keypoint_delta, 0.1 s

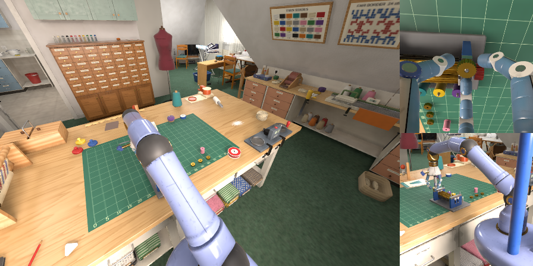R -303 581 561, 0 100 0, -14 0 99, 36, tips 0 -26 147, 22 13 146, -22 13 147. Camera 689, 0 60 80, 100 0 0

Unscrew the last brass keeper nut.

R500499500475500497526500502t500500500i501500501m499501500
